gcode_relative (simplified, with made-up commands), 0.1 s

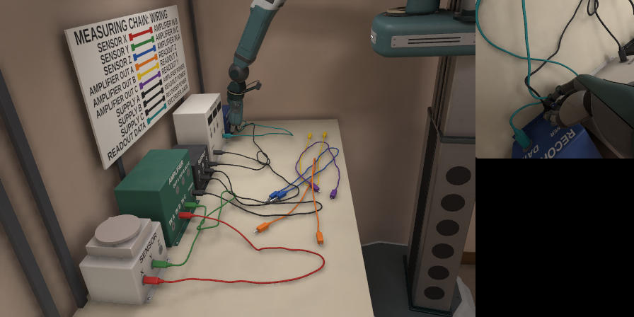R 652 -121 49, 39 -59 -71, -11 73 -67, 6, tips 16 37 124, 29 58 126, 5 59 126. Base. Camera 177 1160 567, 31 -84 -44, -95 -31 -9

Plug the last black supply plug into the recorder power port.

G91 G1 X0.0 Y0.0 Z0.0 A0.0 B0.0 C0.0 S0.0
M100 (index) 0.5 -1.3 -1.4
